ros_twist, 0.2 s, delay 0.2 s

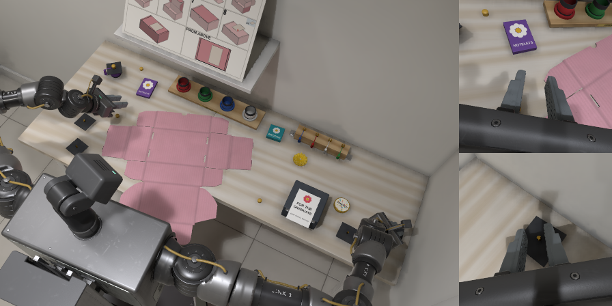R 495 -773 823, 54 -51 -67, -69 -72 0, 24. L 569 267 870, 70 -31 -65, -41 -91 0, 28. Camera -146 -412 2138, 46 16 -87, 38 -93 3

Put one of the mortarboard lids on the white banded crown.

right_twist: {linear: {x: 0.000, y: 0.000, z: 0.000}, angular: {x: 0.00, y: 0.00, z: 0.00}}
right_gripper: {position: 0.024}
left_twist: {linear: {x: -0.109, y: 0.140, z: -0.037}, angular: {x: 0.00, y: 0.00, z: 0.00}}
left_gripper: {position: 0.035}
